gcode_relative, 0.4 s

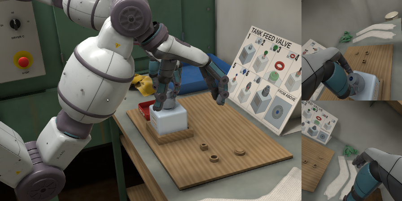R 601 -33 324, 1 0 -100, 100 0 1, 119, tips 21 -13 152, 30 130 154, 6 130 155. L 630 361 172, -1 0 -100, -80 60 0, 18, tips 21 -31 153, 23 -82 155, 9 -56 79. Base. Camera 388 -864 732, 13 89 -43, 98 -18 -7

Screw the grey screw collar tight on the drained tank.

T2 G91 G1 X0.4 Y-1.6 Z0.7 A-0.2 B-0.2 C-24.9 S3.0
